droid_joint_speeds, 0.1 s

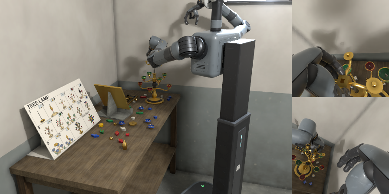R joints 25 94 28 128 104 -97 40, 423 -292 642, 0 1 -100, 99 16 1, 58, tips 17 10 123, 27 84 124, 6 84 124, -13 40 66. L joints 67 8 -51 66 38 -68 41, 674 -144 325, -5 -8 -100, -92 40 1, 25, tips 17 -26 123, 25 -67 124, 6 -68 124, -14 -43 56. Torso joints 829. Base. Camera -784 1437 810, 66 -67 -34, -72 -69 -2

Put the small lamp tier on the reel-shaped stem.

[-0.02, -0.02, 0.02, -0.01, -0.01, -0.01, -0.01, 0.40, 0.000, 0.000, 0.000, 0.000, 0.000, 0.000, 0.000, 0.000, 0.000, 0.000, 0.000, 0.000, 0.03, -0.04, -0.01, -0.09, 0.02, 0.03, -0.04, 0.89, 0.000, 0.000, 0.000, 0.000, 0.000, 0.000, 0.000, 0.000, 0.000, 0.000, 0.000, 0.000, 0.000, 0.000, 0.000, 0.00]
